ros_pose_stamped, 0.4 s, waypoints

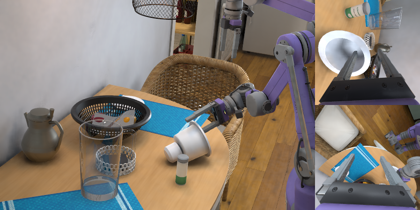R 350 -369 1045, 0 0 -100, -68 73 0, 80. L 371 6 868, 64 65 -41, 29 29 91, 63. Camera -39 1622 1680, 29 -87 -41, -94 -35 7
right_pose: {position: {x: 0.3505, y: -0.3691, z: 1.0449}, orientation: {x: 0.368, y: -0.930, z: 0.001, w: 0.000}}
right_gripper: {position: 0.0800}
left_pose: {position: {x: 0.3705, y: 0.0064, z: 0.8681}, orientation: {x: 0.322, y: 0.776, z: 0.502, w: 0.206}}
left_gripper: {position: 0.0630}

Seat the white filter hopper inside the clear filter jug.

left_pose: {position: {x: 0.3700, y: 0.0063, z: 0.8684}, orientation: {x: 0.324, y: 0.775, z: 0.500, w: 0.212}}
left_gripper: {position: 0.0585}
